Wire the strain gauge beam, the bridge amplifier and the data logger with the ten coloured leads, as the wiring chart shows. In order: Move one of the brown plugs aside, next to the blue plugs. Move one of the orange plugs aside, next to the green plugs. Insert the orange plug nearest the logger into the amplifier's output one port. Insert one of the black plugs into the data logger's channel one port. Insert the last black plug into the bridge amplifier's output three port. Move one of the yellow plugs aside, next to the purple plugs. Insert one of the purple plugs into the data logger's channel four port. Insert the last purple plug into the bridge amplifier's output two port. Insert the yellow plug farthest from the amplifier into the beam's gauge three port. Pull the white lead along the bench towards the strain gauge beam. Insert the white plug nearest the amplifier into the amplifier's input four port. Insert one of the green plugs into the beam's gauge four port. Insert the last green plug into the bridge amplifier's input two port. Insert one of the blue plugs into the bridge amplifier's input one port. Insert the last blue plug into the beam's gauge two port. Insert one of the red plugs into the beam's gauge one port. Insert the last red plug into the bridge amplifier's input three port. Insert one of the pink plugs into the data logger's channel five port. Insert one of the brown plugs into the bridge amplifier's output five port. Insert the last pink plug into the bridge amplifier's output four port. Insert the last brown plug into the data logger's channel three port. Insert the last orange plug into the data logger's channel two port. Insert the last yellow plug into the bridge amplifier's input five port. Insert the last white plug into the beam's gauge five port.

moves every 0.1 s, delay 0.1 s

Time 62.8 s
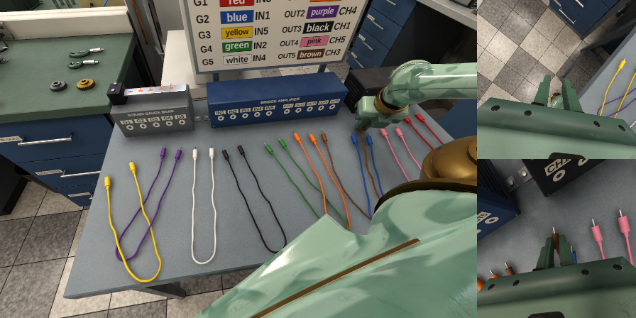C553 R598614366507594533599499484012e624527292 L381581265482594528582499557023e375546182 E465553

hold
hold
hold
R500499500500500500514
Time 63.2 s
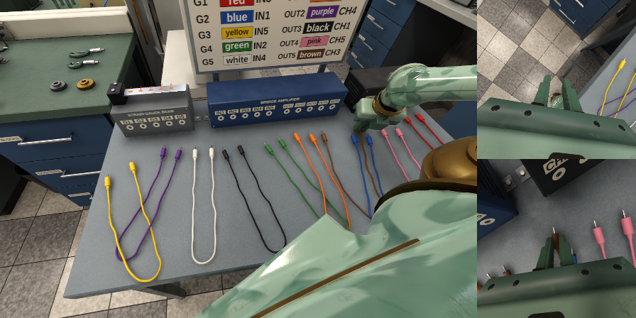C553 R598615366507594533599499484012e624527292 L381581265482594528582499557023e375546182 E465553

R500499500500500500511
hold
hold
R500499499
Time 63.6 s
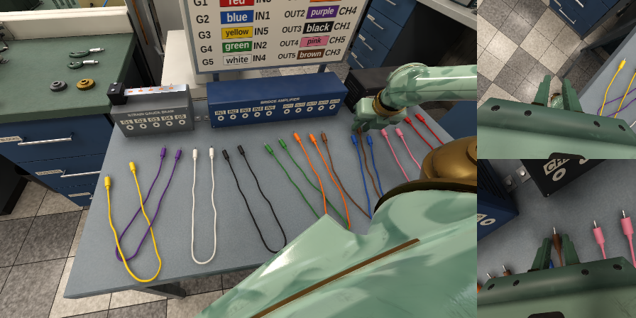C553 R598615367507594533599499484023e624527292 L381581265482594528582499557023e375546182 E465553

R499494498
R499487495
R499475490e505494484
R497465487500499500500e506492478
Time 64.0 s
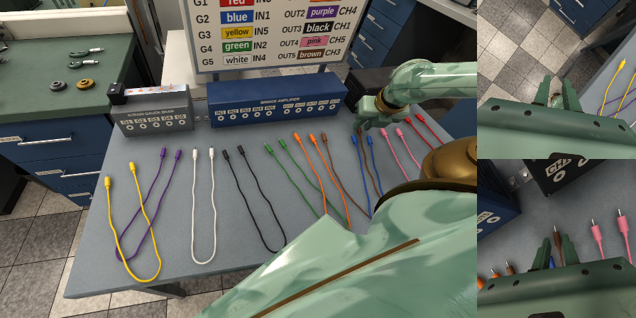C553 R598611365507594533599498484023e624526291 L381581265482594528582499557023e375546182 E465553

R487465487500496500500
R475471488499492500500
R461479491499490500500
R450486493499488500500
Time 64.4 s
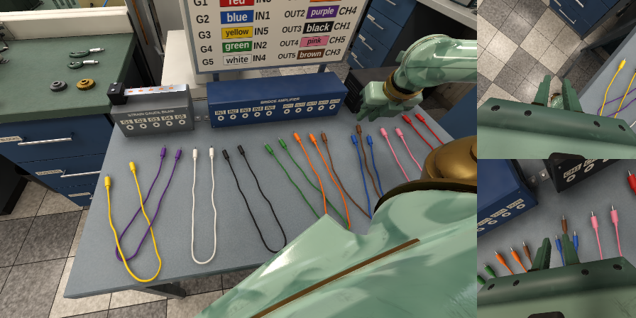C553 R590597360504594533600498492023e626522284 L381581265482594528582499557023e375546182 E465553

R444493492500487501500e494508522
R443498491500488501500e492514527
R447502491500489500500
R452504493500489500500
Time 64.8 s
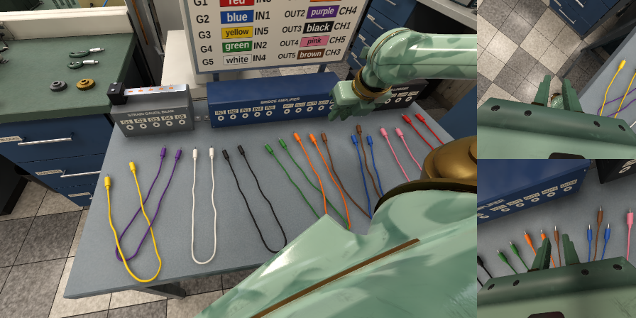C553 R566595357498594533599499510023e624525292 L381581265482594528582499557023e375546182 E465553

R461505494500491501500
R469505494500493501500
R479504496500496500500
R488503498500497500500
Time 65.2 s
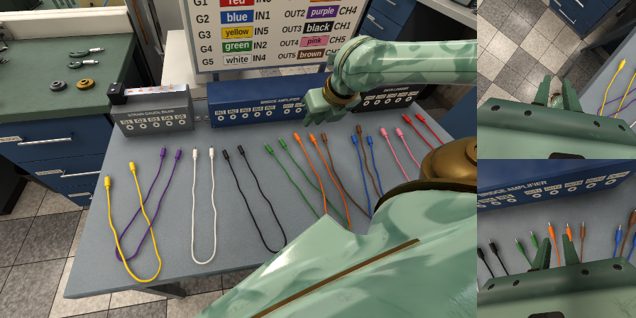C553 R552597354494594533598499521023e619531304 L381581265482594528582499557023e375546182 E465553

R494502499
hold
hold
hold
R500505500
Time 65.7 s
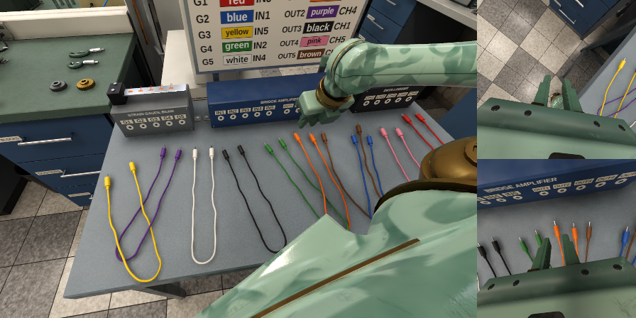C553 R548598354493594533597499524023e617532306 L381581265482594528582499557023e375546182 E465553

R499512501500499500500
R498522504
R498529505500498500500
R499529505
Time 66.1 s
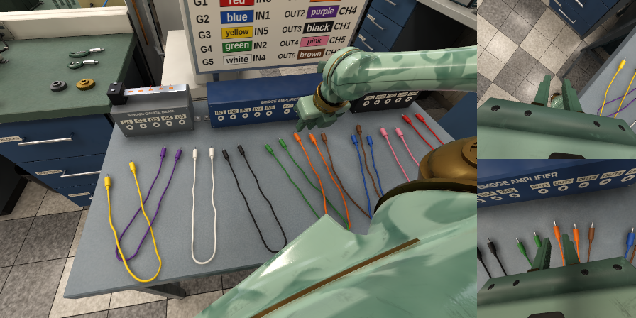C553 R548603355493594533597499525023e616534308 L381581265482594528582499557023e375546182 E465553

R499525504
R499518503
R500510502
R500504501
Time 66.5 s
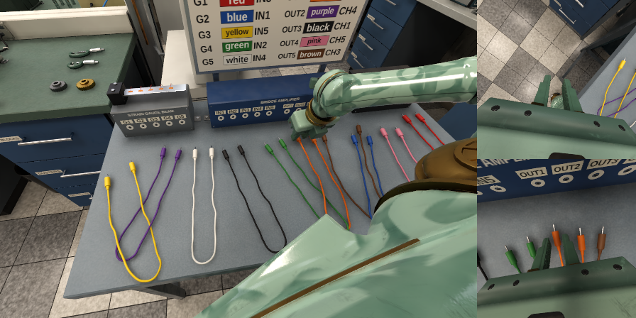C553 R547614357493594532597498526023e613537311 L381581265482594528582499557023e375546182 E465553

R500501500
hold
R500499500500500500477
hold
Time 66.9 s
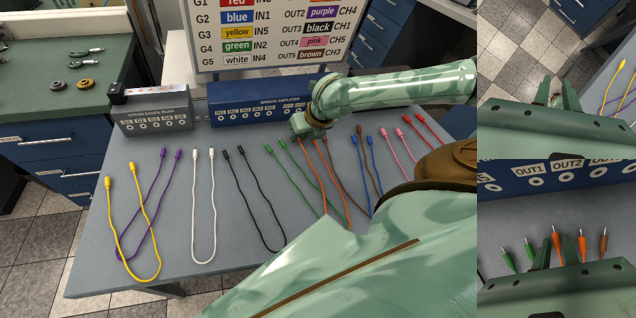C553 R547616357493594533597499526023e613538312 L381581265482594528582499557023e375546182 E465553

hold
hold
R500499499
R500494498
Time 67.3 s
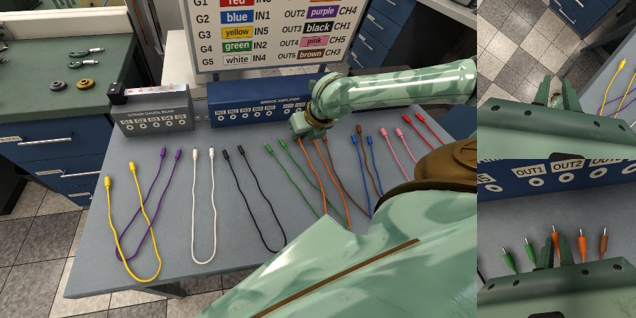C553 R547615357493594533597499526012e613538312 L381581265482594528582499557023e375546182 E465553

R501486497
R502474494500499501500
R502464492500498500500
R497462491500497500500
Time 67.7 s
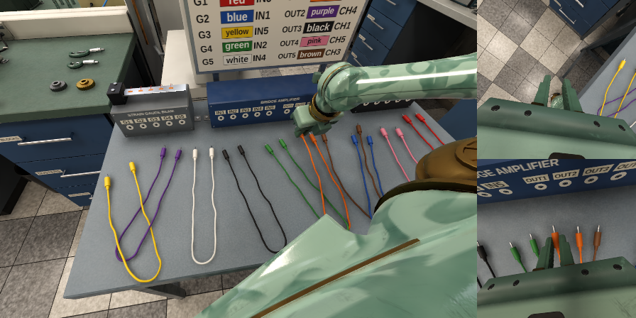C553 R548607355492594533596499527012e615535309 L381581265482594528582499557023e375546182 E465553

R491465491500497500500
R479476491499496500500
R468488493499496500500
R462500496500496500500
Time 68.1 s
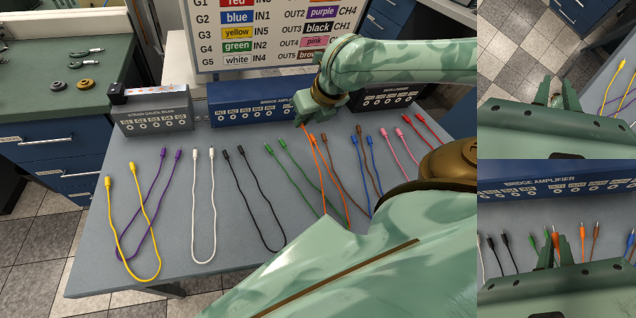C553 R541595352490594532595499532012e616533309 L381581265482594528582499557023e375546182 E465553

R463509499500496500500
R472518504500496500500
R483525507500496500500e486512513
R493529509501496501500e493508505
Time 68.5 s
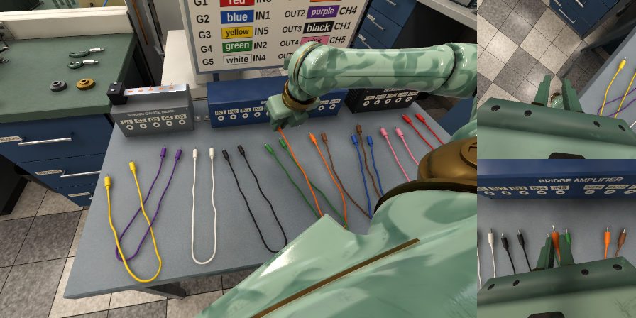C553 R528600352489595531593499537012e606542320 L381581265482594528582499557023e376546182 E465553

R499528510501497501500e496506502
R500525509
R499520507500499500500
R499515505
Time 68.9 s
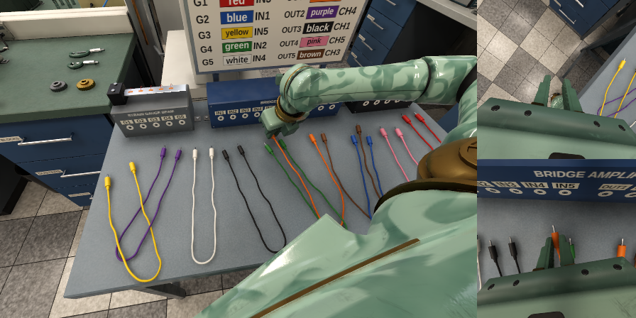C553 R526612357487594531591499540012e603546322 L381581265482594528582499557023e375546182 E465553

R499510503
hold
R500501500
hold
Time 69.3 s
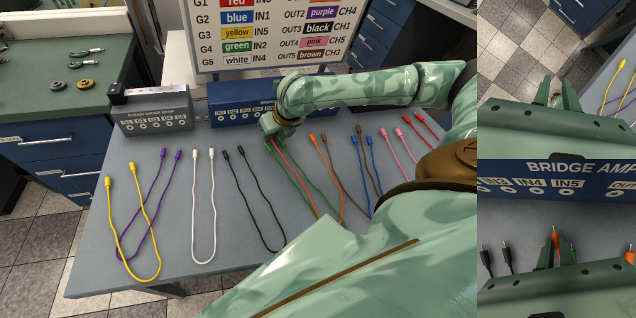C553 R526616358487594531591499541012e601548323 L381581265482594528582499557023e375546182 E465553

hold
R500499500500500500514
R500499500500500500511
hold
hold
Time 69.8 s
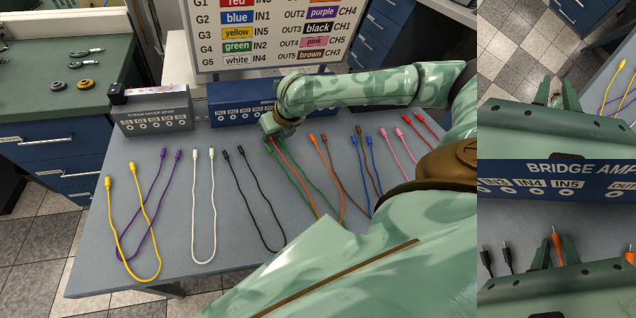C553 R526616358487594531591499541023e601548323 L381581265482594528582499557023e375546182 E465553

R501497498
R501492497
R502484494
R504474490
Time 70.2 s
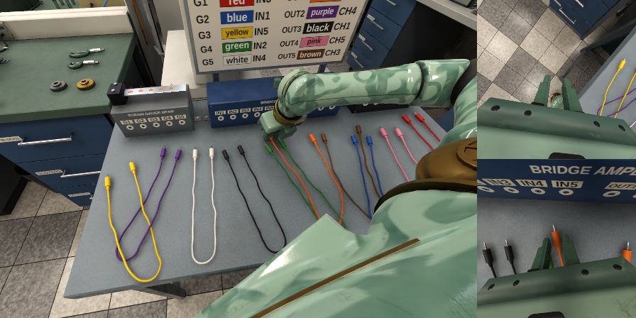C553 R526613357487594531591499541023e602547323 L381581265482594528582499557023e375546182 E465553

R510468488500502500500
R517467489500507500500
R528473491500510500500
R541482494500513500500
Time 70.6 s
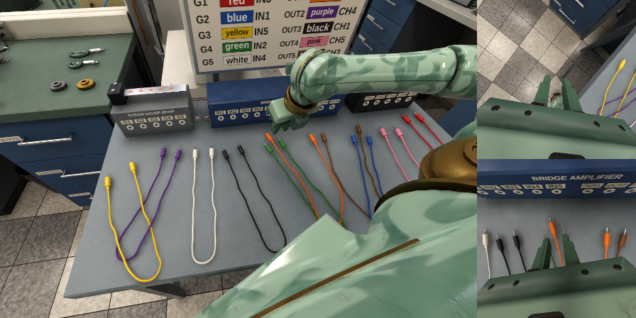C553 R531600353489594532594499535023e607542319 L381581265482594528582499557023e375546182 E465553

R548491496499514500500
R547498498499512500500
R540501499500510499500
R532503498500509499500
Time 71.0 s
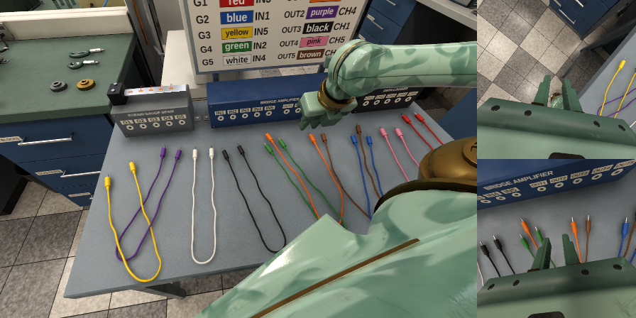C553 R551597351495594533598499517023e617531305 L381581265482594528582499557023e375546182 E465553

R523503498500507500500e508494483
R515502499500504500500
R508501500500502500500
hold
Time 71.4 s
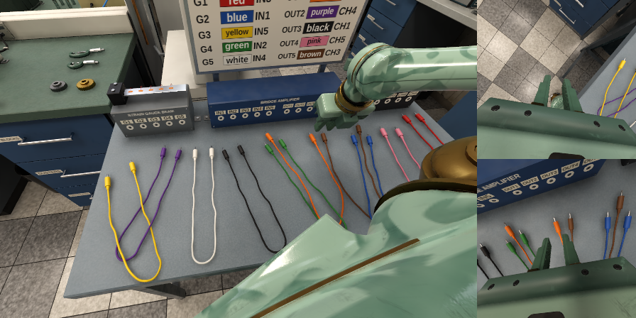C553 R560598350498594534600499509023e622528298 L381581265482594528582499557023e375546182 E465553

hold
hold
hold
R500505503500498500500
R499512506500496500500
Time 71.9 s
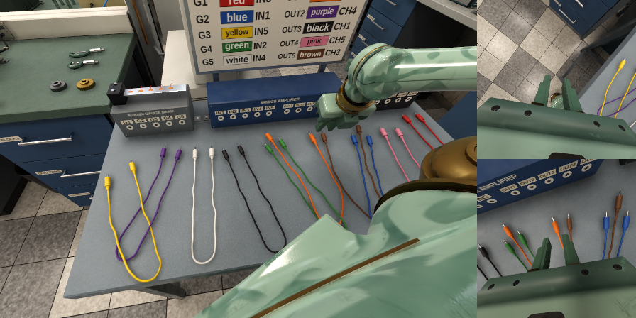C553 R560598351498594533600499509023e622527297 L381581265482594528582499557023e375546182 E465553

R499523509500493500500
R499530510500491500500
R499530509500493500500
R499525506
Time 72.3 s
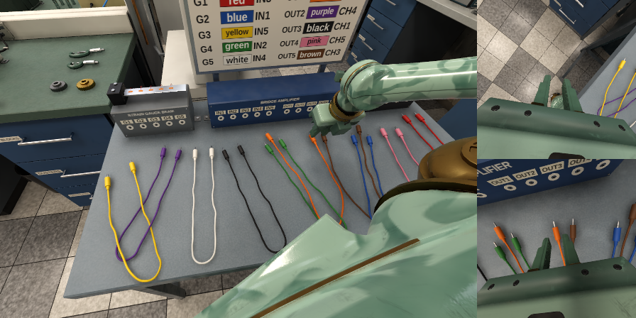C553 R559607354495594533598499518023e620530301 L381581265482594528582499557023e375546182 E465553

R499518503
R499511502
R500504501
hold
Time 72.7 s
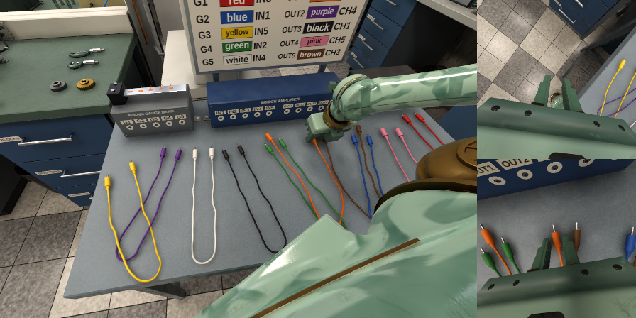C553 R559616356494594533598499520023e618532305 L381581265482594528582499557023e375546182 E465553

hold
R500500500501500500477
hold
R500500499500500500500
hold
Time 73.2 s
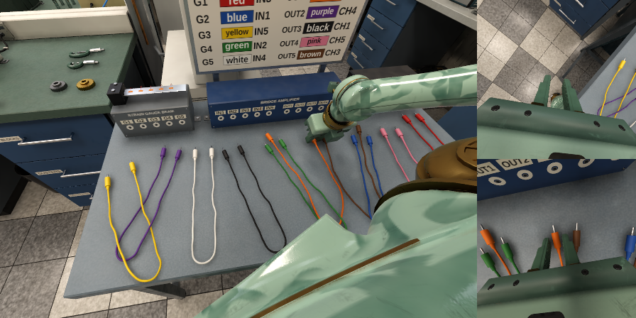C553 R559616356494594533598499520023e618532305 L381581265482594528582499557023e375546182 E465553

hold
hold
R501497499
R501492498
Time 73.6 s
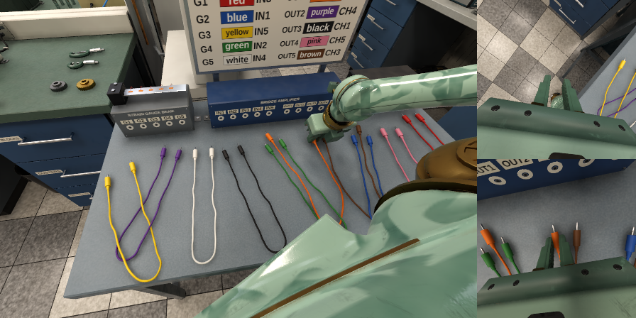C553 R559616356494594533598499520011e618532305 L381581265482594528582499557023e375546182 E465553

R501482497
R502472495
R499467494500501500500
R495468496500502500500
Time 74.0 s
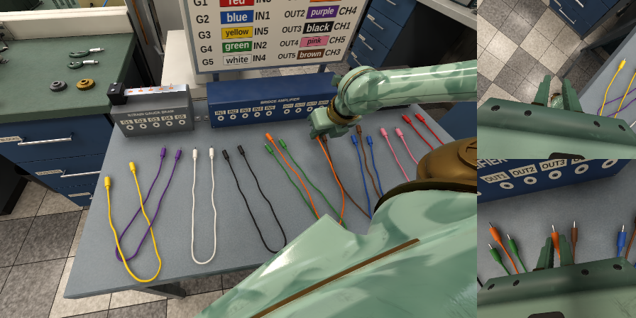C553 R559609355494594533598499520011e620530301 L381581265482594528582499557023e375546182 E465553

R486474502500502500500
R475483509500502500500
R469493513500502500500
R469502514500502500500
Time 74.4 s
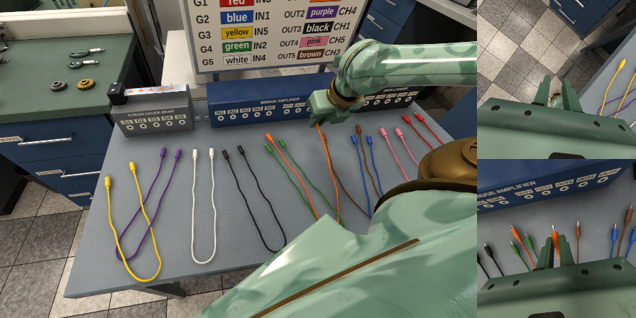C553 R553598356495594534598499517011e618530304 L381581265482594528582499557023e375546182 E465553

R476510514500502500500
R487519512500502500500
R494521512
R496516514
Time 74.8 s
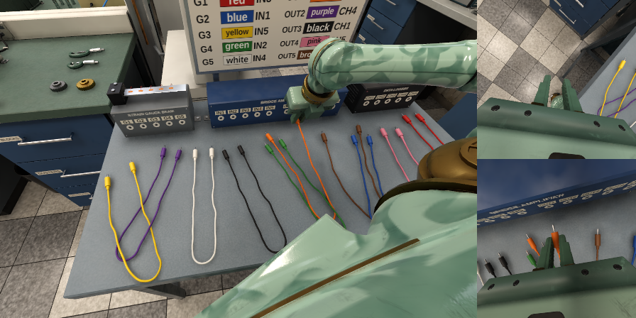C553 R543602361496594533599499514011e611538314 L381581265482594528582499557023e375546182 E465553

R497509514
R499504511
R499500506
R500499502
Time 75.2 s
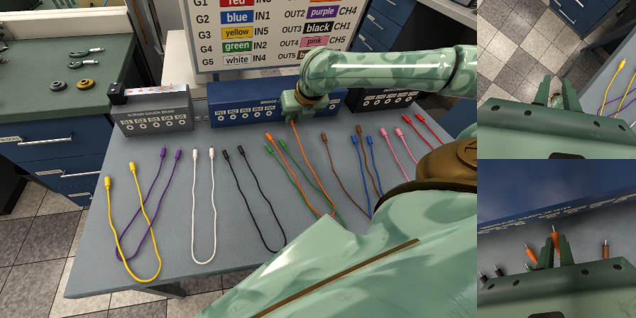C553 R542607367496594533599499514011e608541317 L381581265482594528582499557023e375546182 E465553

hold
hold
R500500502
R500501506
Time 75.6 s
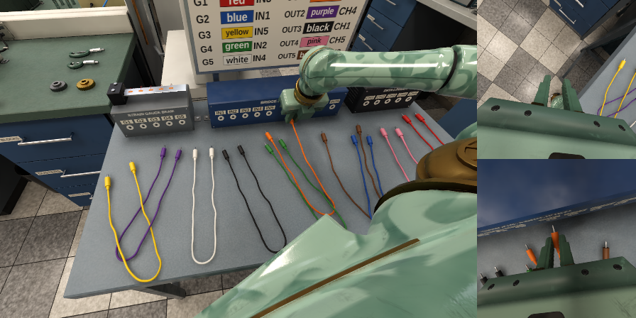C553 R542607368496594533599499514011e608541318 L381581265482594528582499557023e375546182 E465553

R499501509
R498500511
R498499513
R498499516
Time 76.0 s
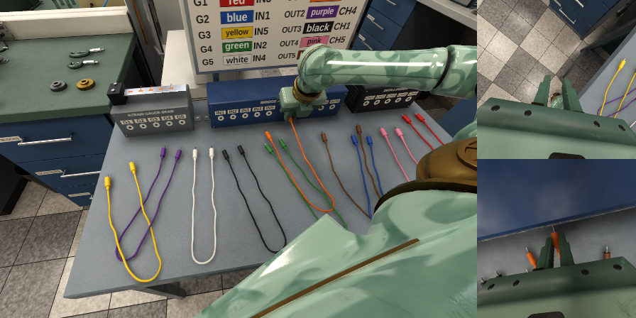C553 R541607371496595532599499514011e607543319 L381581265482594528582499557023e375546182 E465553

R499500511
hold
R500500501
R501501498
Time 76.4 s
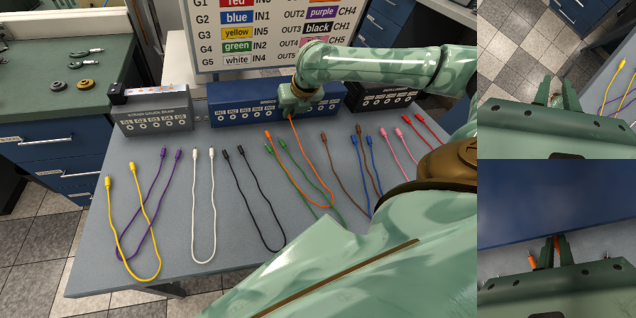C553 R541607374496595532599499514011e605544321 L381581265482594528582499557023e375546182 E465553

hold
R500500498
R500500498
hold
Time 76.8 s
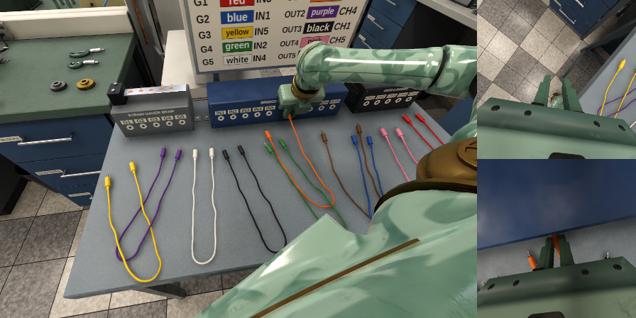C553 R541607373496594534599499514011e606543320 L381581265482594528582499557023e375546182 E465553

R500500498500500500514
R500500498500500500512
hold
hold
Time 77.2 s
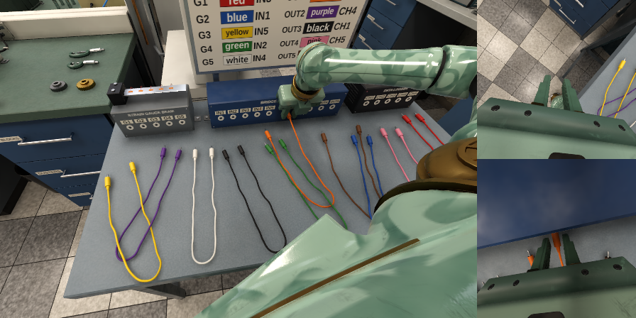C553 R541607373496594534599499514023e606543320 L381581265482594528582499557023e375546182 E465553

hold
R501495498
R501489496
R499480491500499500500
R495475487
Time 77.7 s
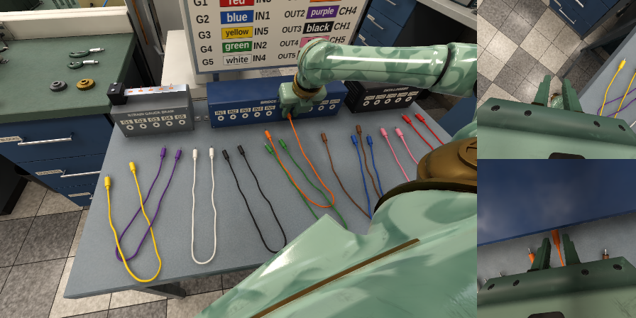C553 R541604372496594534599499514023e606542319 L381581265482594528582499557023e375546182 E465553

R486478482500497500500
R476484476500495500500
R467490472500494500500e486504513
R462495469499494500500e478507518
